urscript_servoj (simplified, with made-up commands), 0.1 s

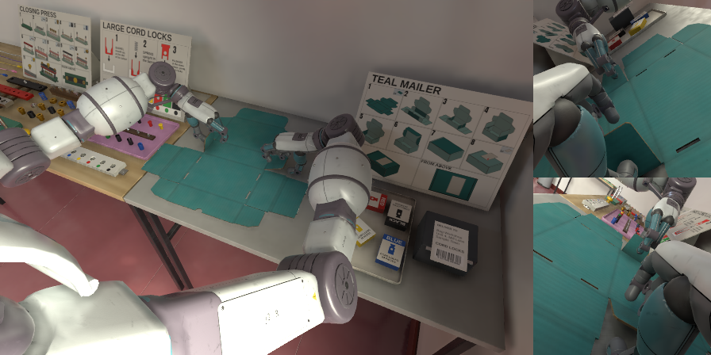R joints 56 22 -28 61 90 -82 -84, 756 -130 817, 0 33 -94, -3 94 33, 34, tips 23 20 139, 23 96 142, 8 54 93. L joints 57 26 -35 69 88 -76 -74, 756 112 839, 3 -23 -97, -3 97 -23, 36, tips 23 -20 139, 23 -96 142, 9 -56 86. Torso joints 524. Base. Camera 110 -414 1548, 59 30 -74, 43 -90 -3
right: servoj([0.9734, 0.3910, -0.4955, 1.0652, 1.5653, -1.4367, -1.4642])
right: rq_move(182)
right: set_thumb([0.023, 0.020, 0.139])
right: set_index([0.023, 0.096, 0.142])
right: set_middle([0.008, 0.054, 0.093])
left: servoj([0.9911, 0.4468, -0.6035, 1.2026, 1.5294, -1.3339, -1.2887])
left: rq_move(179)
left: set_thumb([0.023, -0.020, 0.139])
left: set_index([0.023, -0.096, 0.142])
left: set_middle([0.009, -0.056, 0.086])
set_torso([0.524])
set_base([0.000, 0.000, 0.0000])

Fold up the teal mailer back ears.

right: servoj([0.9915, 0.3636, -0.5125, 1.0717, 1.5439, -1.4294, -1.4320])
right: rq_move(178)
right: set_thumb([0.022, 0.019, 0.141])
right: set_middle([0.009, 0.054, 0.094])
left: servoj([0.9913, 0.4406, -0.5958, 1.1734, 1.5432, -1.3420, -1.3008])
left: rq_move(182)
left: set_middle([0.009, -0.052, 0.097])
set_torso([0.522])
